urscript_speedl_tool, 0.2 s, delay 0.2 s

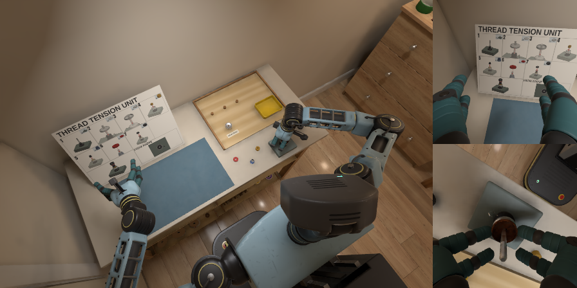R 281 1025 486, 0 100 0, -49 0 -87, 30, tips 19 -23 109, 19 23 110, -19 22 109, -19 -23 110. L -327 812 252, -53 47 71, 80 0 60, 112, tips 19 66 131, 19 -66 131, -19 -66 131, -19 66 131. Base. Camera 1822, 0 91 42, 100 0 0

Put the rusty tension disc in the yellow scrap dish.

speedl(in_tool([0.000, 0.000, 0.000, 0.00, 0.00, 0.00]), a=5) # right
rq_move(225) # right
set_thumb([0.000, 0.011, -0.006]) # right
set_index([0.000, -0.009, -0.013]) # right
set_middle([0.000, -0.009, -0.010]) # right
set_ring([0.000, 0.003, -0.013]) # right
speedl(in_tool([0.000, 0.000, 0.000, 0.00, 0.00, 0.00]), a=5) # left
rq_move(0) # left
set_thumb([0.000, 0.000, 0.000]) # left
set_index([0.000, 0.000, 0.000]) # left
set_middle([0.000, 0.000, 0.000]) # left
set_ring([0.000, 0.000, 0.000]) # left
set_base([0.000, 0.000, 0.00])
